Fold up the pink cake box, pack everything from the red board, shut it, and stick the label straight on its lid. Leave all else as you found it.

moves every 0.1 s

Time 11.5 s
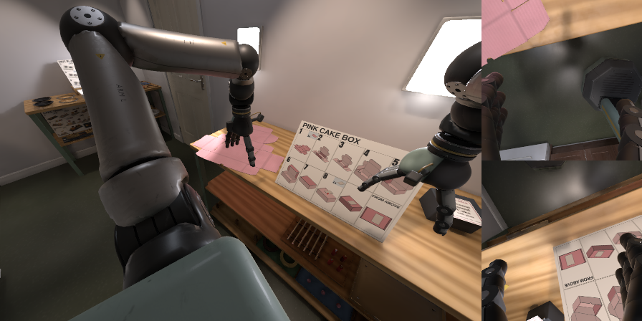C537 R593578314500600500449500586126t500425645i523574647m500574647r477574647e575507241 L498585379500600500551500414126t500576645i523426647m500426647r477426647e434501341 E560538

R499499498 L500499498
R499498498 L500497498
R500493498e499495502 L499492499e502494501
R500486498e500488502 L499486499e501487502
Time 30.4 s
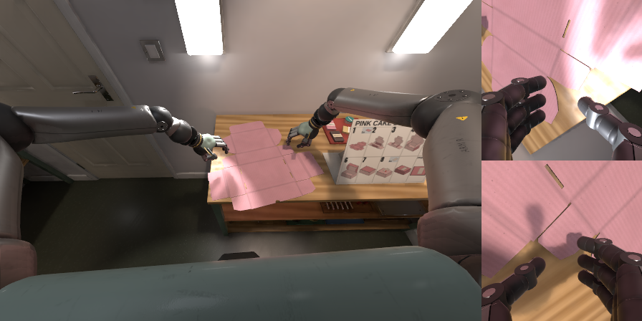C554 R567655394470595513413467537037t500472645i523526647m500526647r477526647e601551317 L472642367543585530430553452037t500528645i523474647m500474647r477474647e386548304 E496554

hold
R500500499 L500501499
R499505499 L500510499
R499511500 L499521499
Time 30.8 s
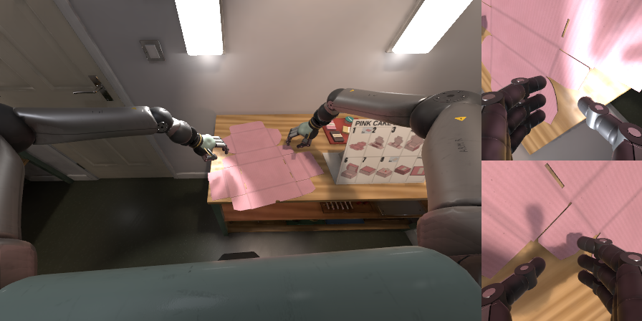C554 R567656395470595513413467537037t500472645i523526647m500526647r477526647e600552317 L472643368544585530430553452037t500528645i523474647m500474647r477474647e387549304 E496554

R499513500 L499525499
R499511499 L499526499
R499509498 L499525499
R499507498 L500524499e508514504
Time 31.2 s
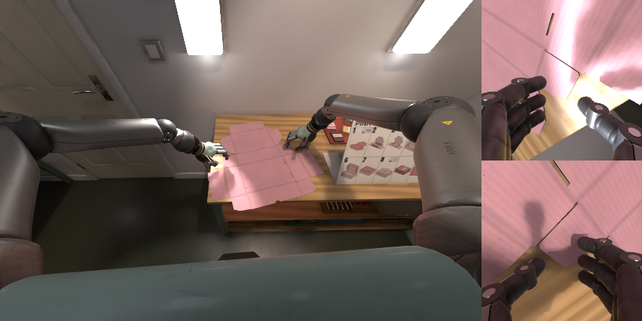C554 R567661395470595513413467537037t500472645i523526647m500526647r477526647e599556318 L472654367543585530430553452037t500528645i523474647m500474647r477474647e388556305 E496554

R498505496 L500520499e506511503
R497503495 L500516497e506510503
R496501492 L501508492
R494501489 L501502488
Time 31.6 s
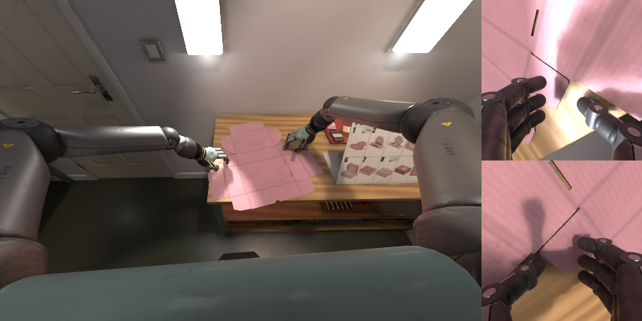C554 R566663394470595513413467537036t500472644i523526647m500526647r477526647e599556318 L472662367543585530430553452036t500527644i523474647m500474647r477474647e390559306 E496554

R491500484500497501500 L494502487500504500500
R487500478500495501500t500498501 L486502489500509500500t500503501
R483500475500493501500 L479501489500512500500t500504502
R481501474500492501500 L476501488500514500500t500505502
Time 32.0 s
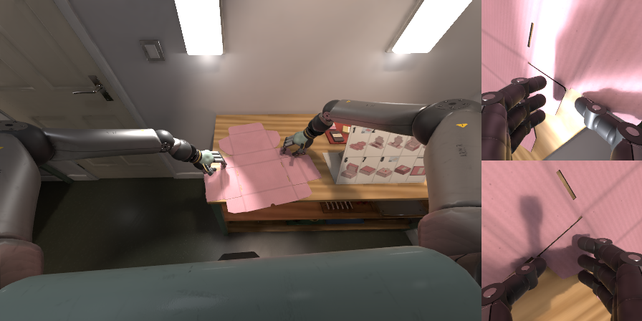C554 R562663387469594512411467532035t500473644i523526647m500526647r477526647e604555315 L469663363546585526426553458033t500524644i523474647m500474647r477474647e385559303 E496554

R480501473500492501500 L476501488500514500500t500507502
R480502472500491501500 L476501489500514500500e493494496
R481501473500490501500t500497502e503498499 L478501489499514500500t500508502
R483501473500490502500e502496498 L480500490499514500500e494498495
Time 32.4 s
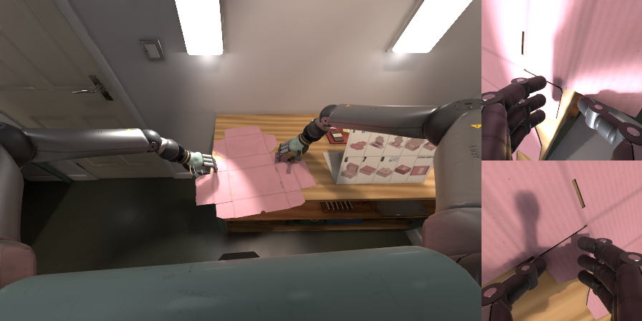C554 R554663377467594508408466520035t500474644i523526647m500526647r477526647e607553313 L459663358550585517419553474037t500528645i523474647m500474647r477474647e381555300 E496554

R483501472499489503500t500496502 L481499490500514500500t500500499e494501494
R484501472499487503500t500496501 L483499490500514500500t500498499e497499496
R483502473499486503500 L483498491500514500500t500497499
R482502473499486503500 L483499491500514500500
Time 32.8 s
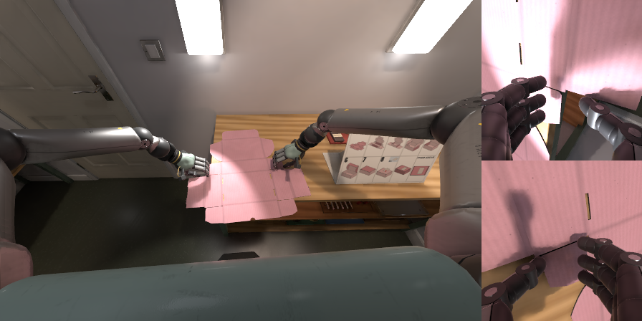C554 R546663365463593501407463502036t500472645i523526647m500526647r477526647e609551312 L450663353553585504415553494038t500529645i523474647m500474647r477474647e379555298 E496554

R481502472499487503500 L482501492500514500500e501501500
R482502472500487503500t500496501 L483500492500513500500e501502502
R486500479500489502500 L487498493499510500500e503499503
R491498486499492503500 L492494495500507500500
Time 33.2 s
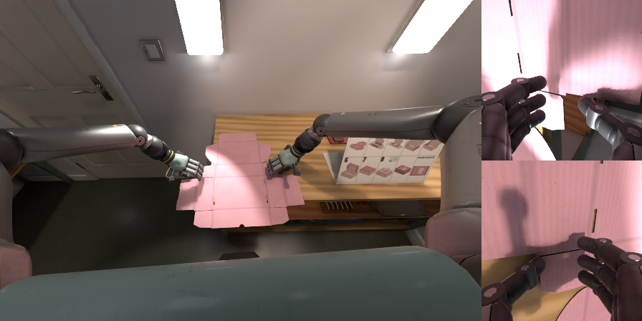C554 R539662355461592494409461485037t500472645i523526647m500526647r477526647e609551312 L443663350553585494416553510037t500529645i523474647m500474647r477474647e379554298 E496554

R501492498497492507500t500497500 L501483495
R511487508496491512500 L510474490
R515485511497491514500t500501500 L519480478500498501500
R514487510497490515500t500502500e498510499 L526491467499497500500
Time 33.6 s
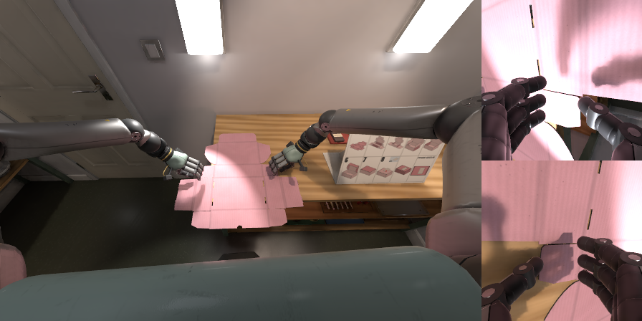C554 R542658356449585485419447476040t500469646i523526647m500526647r477526647e610551311 L447655345552585494416553511037t500528645i523474647m500474647r477474647e376550294 E496554

R509491508498490515500 L529498462499496500500
R506495507498490515500 L530500460500496500500
R504498506498490514500 L529501461500496500500e497505497
R502500505499490514500t500501500 L528501461500496499500e499504499
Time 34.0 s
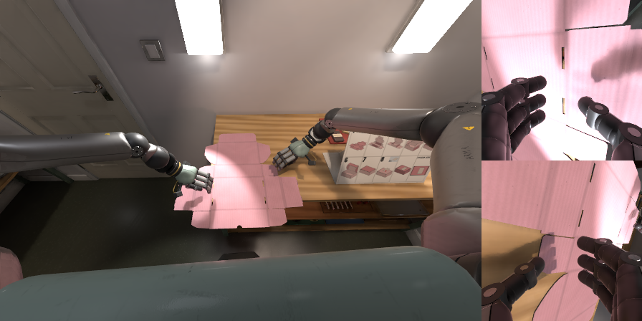C554 R545655359437573475435432468038t500471646i523526647m500526647r477526647e606556314 L458655330552585496415553507037t500528645i523474647m500474647r477474647e372552291 E496554

R503501505499490514500 L528501460500496499500e499508498
R503501504499490514500 L527501460500496500500e501512500
R502500504500490515500 L527500461500496500500e505511504
R502501504500491515500 L526500464500497500500e506511506
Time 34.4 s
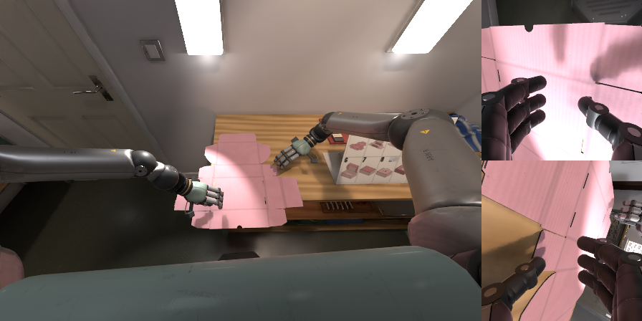C554 R546655362426556462459418459037t500471646i523526647m500526647r477526647e596563319 L472656312553585500415553501037t500528645i523474647m500474647r477474647e372556291 E496554

R502500505499491515500 L522500469500497499500e508508507
R502500503499491513500 L517501475500497499500e507508506
R500499500500494508500 L509500485
hold
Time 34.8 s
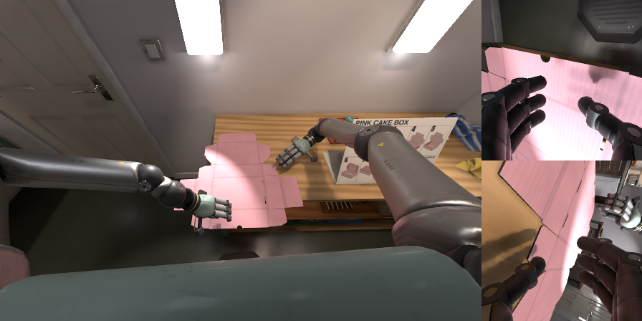C554 R547655364423542452480412457037t500471646i523526647m500526647r477526647e584576321 L479656302553585502415553497037t500528645i523474647m500474647r477474647e375559293 E496554

hold
L500500499
hold
hold
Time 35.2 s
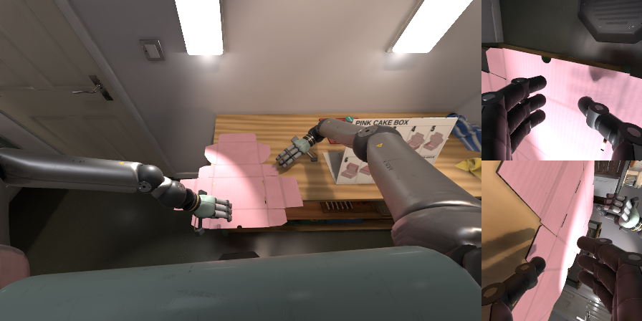C554 R546655364423541452480412456037t500471646i523526647m500526647r477526647e584576321 L479656302553585501415553498037t500528645i523474647m500474647r477474647e375559293 E496554

L500500500
R499499497
L500500499
hold
L500500499
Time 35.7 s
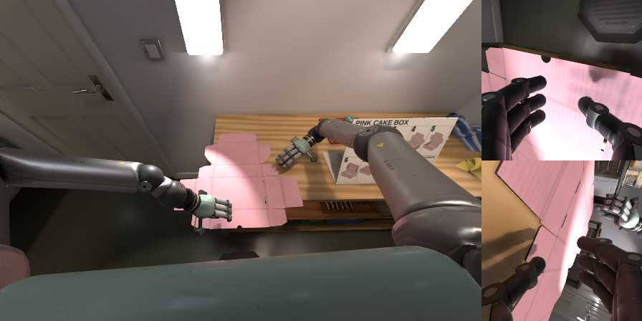C554 R546655363423541452480412456037t500471646i523526647m500526647r477526647e584576321 L479656302553585501415553498037t500528645i523474647m500474647r477474647e375559293 E496554

hold
L502504498
R501498499500499500500 L505513497
R502498499 L506518497500499500500
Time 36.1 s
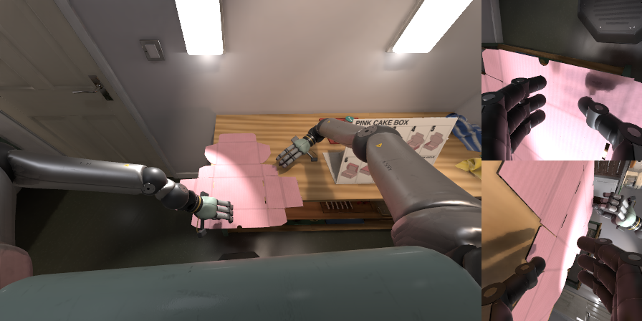C554 R547655364423541451480412456037t500471646i523526647m500526647r477526647e584576321 L481660301553585501415553497037t500528645i523474647m500474647r477474647e376561294 E496554

R502499498 L504518498
R502499498 L502516499
R502499498500499499500 L501515498
R501498498 L500511498
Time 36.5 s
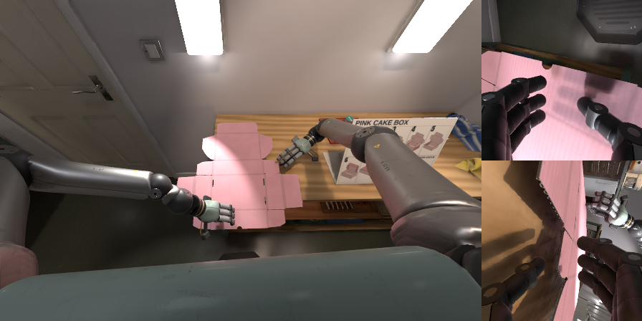C554 R548655364424542451480412456037t500471646i523526647m500526647r477526647e583577321 L482667301553585502415553497036t500527645i523474647m500474647r477474647e378567295 E496554

R500498498
Lt500501501
hold
Lt500502501
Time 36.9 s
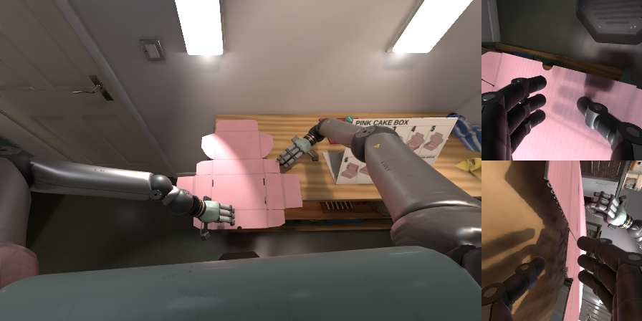C554 R548655364424542451480412456037t500471646i523526647m500526647r477526647e583577321 L482667301553585502415553497036t500527645i523474647m500474647r477474647e378567295 E496554

R495499498499500500500
R488498498498500500500
R482498497497500500500 Lt500502500
R480498497497500500500
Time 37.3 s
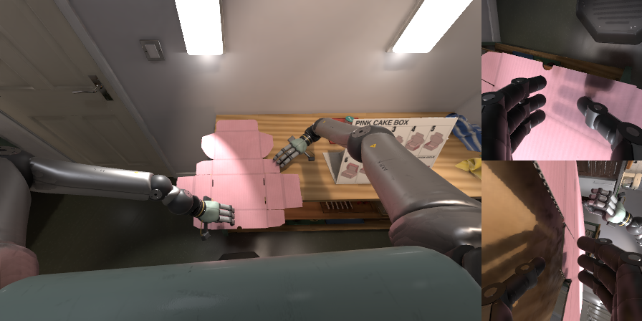C554 R543655363424540449480411459037t500471646i523526647m500526647r477526647e581577321 L482667301553585502415553497036t500527645i523474647m500474647r477474647e378567295 E496554

R481499498497501500500 Lt500503500
R482499498497501500500
R487499498497500500500
hold
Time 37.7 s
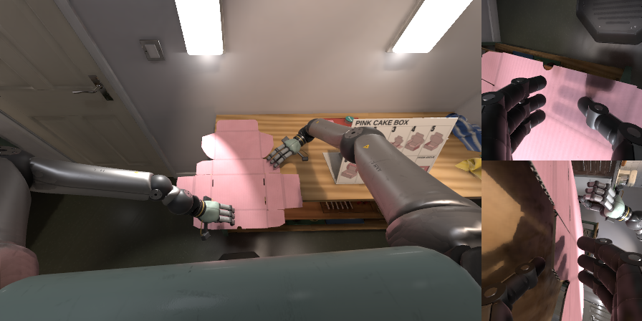C554 R536655363424538448480409463037t500471646i523526647m500526647r477526647e577579322 L482667301553585502415553497037t500528645i523474647m500474647r477474647e378567295 E496554

R498499498
hold
L500500499
Rt500505500i500496500m500496500r500496500
Rt500507500i500494500m500494500r500494500 Lt500502501
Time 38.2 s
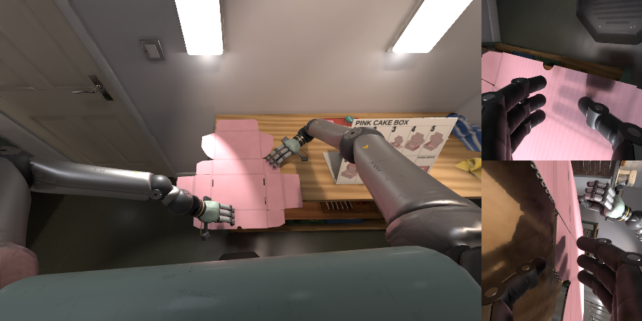C554 R536655363424538448480409463034t500473646i523525647m500525647r477525647e577579322 L482667301553585502415553497037t500528645i523474647m500474647r477474647e378567295 E496554

hold
Rt500507500i500494500m500494500r500494500
Rt500507500i500494500m500494500r500494500
Rt500507500i500494500m500494500r500494500
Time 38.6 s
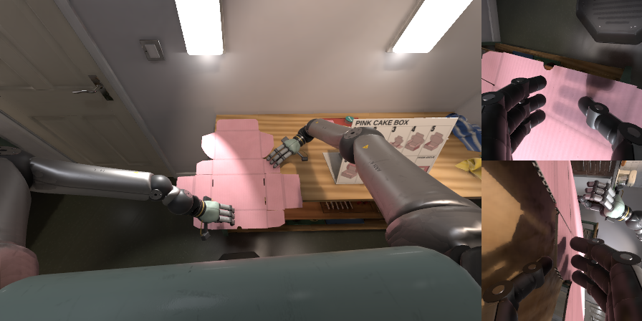C554 R536655363424538448480409463019t500481646i523518647m500518647r477518647e577579322 L482667301553585502415553497037t500529645i523474647m500474647r477474647e378567295 E496554

Rt500507500i500494500m500494500r500494500
Rt500507500i500494500m500494500r500494500
Rt500507500i500494500m500494500r500494500
Rt500507499i500494499m500494499r500494499 Lt500501500
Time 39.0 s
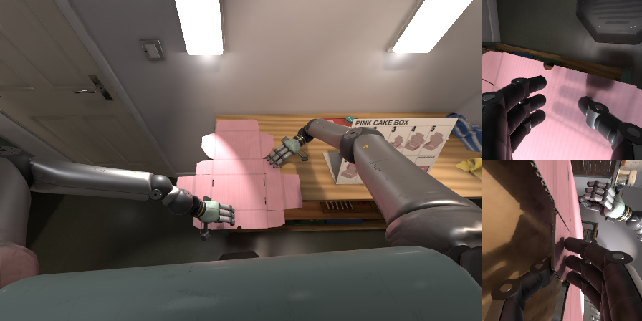C554 R536655363424538448480409463004t500489646i523511647m500511647r477512647e577579322 L482667301553585502415553497037t500529645i523474647m500474647r477474647e378567295 E496554

Rt500506499i500494499m500494499r500493499
Rt500502500i500494500m500494500r500498500
Rt500507497i500498499m500497499r500496498
Rt500519489i500492496m500491495r500490495
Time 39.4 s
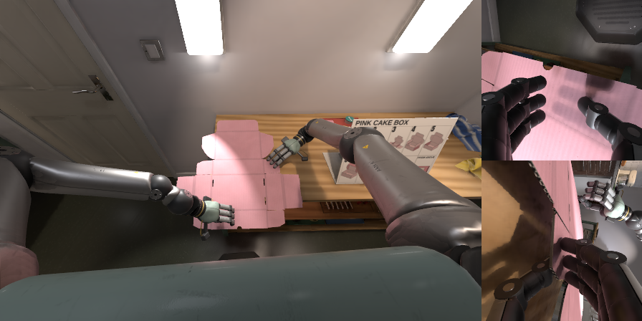C554 R536655363424538448480409463000t500490646i523507647m500508647r477509647e577579322 L482667301553585502415553497037t500528645i523474647m500474647r477474647e378567295 E496554

Rt500530481i500487493m500486492r500484492
Rt500531479i500485492m500484492r500483492
Ri500484492m500484492 L500492500
L500477500e497484501
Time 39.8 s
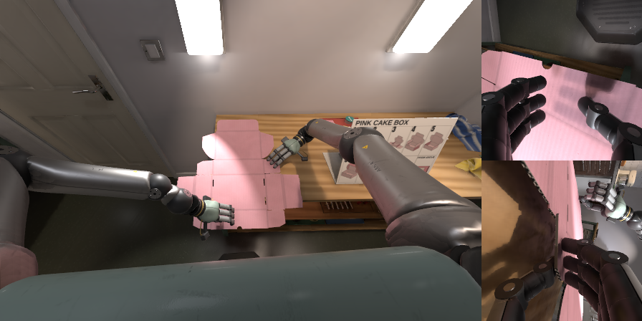C554 R536655363424538448480409464000t500493644i523507646m500508646r477508646e577579322 L482665301553585502415553497037t500529645i523474647m500474647r477474647e378567294 E496554

Rt500529481 L494466507499501498500t500501500e489475495
R500498498 L485464516498504494500t500499500e482474485
L480472521497506491500t500499500
L481483521498506490500
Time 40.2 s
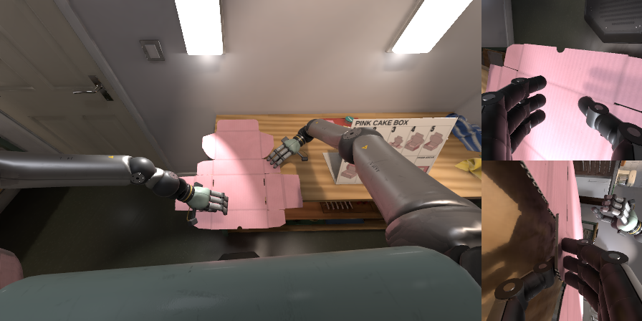C554 R536655363424538448480409464000t500493644i523507646m500508646r477508646e576579322 L475652308561579496421561500037t500528645i523474647m500474647r477474647e371557289 E496554

L484490518498505491500
L484491518499504491500
L482492522499505489500
L477492529498506486500
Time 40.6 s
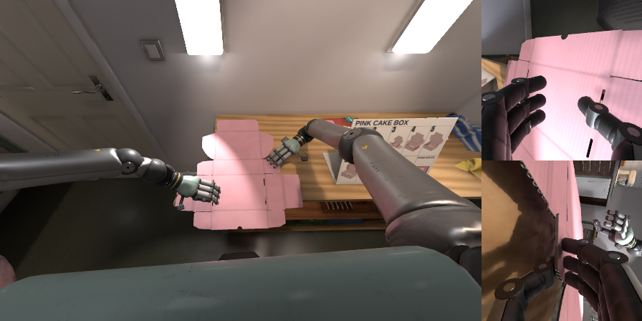C554 R536655363424538447480409464000t500493644i523507646m500508646r477508646e576579322 L468648317572569490431573504037t500528645i523474647m500474647r477474647e367556283 E496554

L473492535498508483500
L472493536499508482500e508506512
L472496536500508483500e514508519
L470498537501508486500
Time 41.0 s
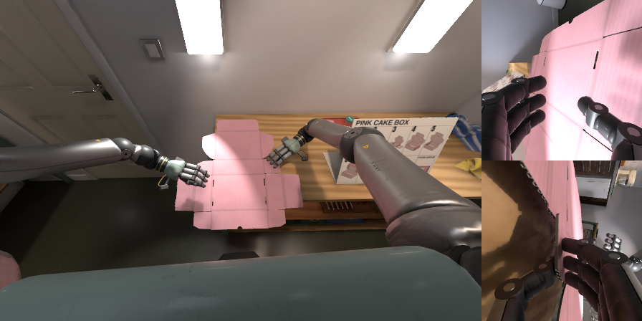C554 R536655363424538447480409464000t500493644i523507646m500508646r477508646e577579322 L455645333585549479453587510037t500528645i523474647m500474647r477474647e369558286 E496554

L469502538502508488500
L468506541503507490500
L471510540504506492500
L475512536505505494500
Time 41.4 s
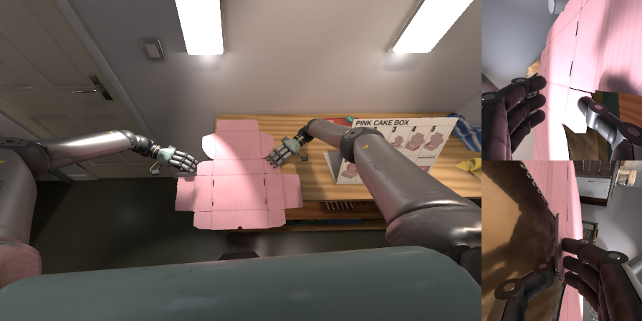C554 R536655363424538447480409464000t500493644i523507646m500508646r477508646e577579322 L442648351589537472467592519037t500528645i523474647m500474647r477474647e382565298 E496554

L481514530505505496500
L489514521505506497500
L498514513506506497500e544542511
Ri500483491m500484492r500485493 L515511506505505498500e533530506
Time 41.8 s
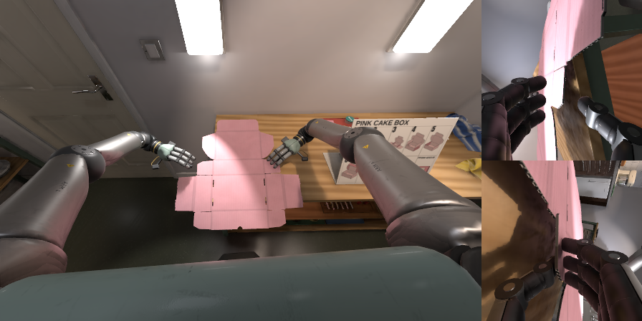C554 R536655363424538448480409464000t500493644i523507646m500508646r477508646e577579322 L438655360588535467474592529037t500528645i523474647m500474647r477474647e399579306 E496554

L531507501503503499500
L535502499502501499500
L530500498
L518499499
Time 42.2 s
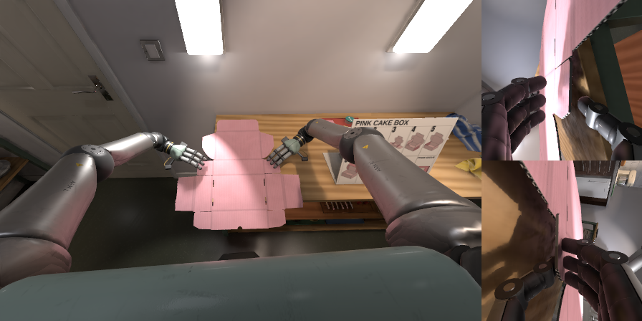C554 R536655363424538448480409464000t500493644i523507646m500508646r477508646e577579322 L450656360587535466476592532037t500528645i523474647m500474647r477474647e403581307 E496554

L507499499500500500500
hold
hold
hold
L500498497
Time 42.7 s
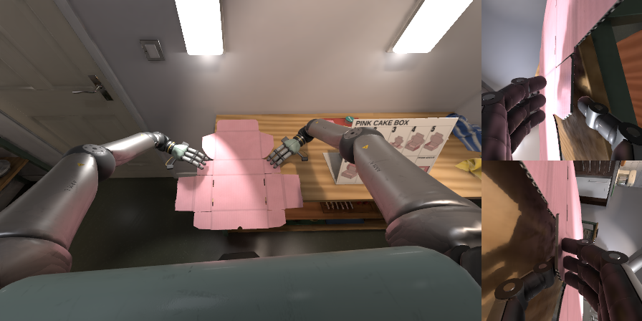C554 R536655363424538448480409464000t500493644i523507646m500508646r477508646e577579322 L452656361587535466476592532037t500528645i523474647m500474647r477474647e404581308 E496554

hold
R500498497
hold
hold
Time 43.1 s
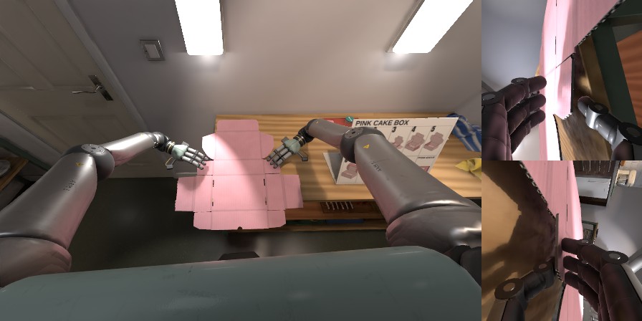C554 R536655363424538448480409464000t500493644i523507646m500508646r477508646e577579322 L452656360587535466476592532037t500528645i523474647m500474647r477474647e404580308 E496554

Lt500498500i500502500m500502500r500502500
Lt500495500i500505500m500505500r500505500
Lt500495500i500505500m500505500r500505500
Lt500495500i500505500m500505500r500505500
Lt500495500i500505500m500505500r500505500
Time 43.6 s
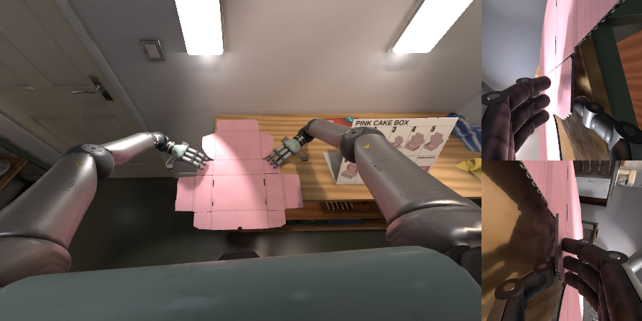C554 R536655363424538448480409464000t500493644i523507646m500508646r477508646e577579322 L452656360587535466476592532026t500523645i523479647m500479647r477479647e404580308 E496554

R500498498 Lt500495500i500505500m500505500r500505500
Lt500495500i500505500m500505500r500505500
Lt500495500i500505500m500505500r500505500
Lt500495500i500505500m500505500r500505500
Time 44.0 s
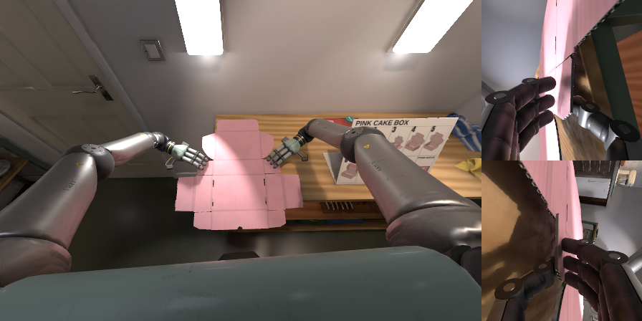C554 R536655363424538448480409464000t500493644i523507646m500508646r477508646e577579322 L452656360587535466476592532015t500518645i523485647m500485647r477485647e404580308 E496554

Lt500495500i500505500m500505500r500505500
Lt500495500i500505500m500505500r500505500
Lt500495500i500505500m500505500r500505500
Lt500495500i500505500m500505500r500505500
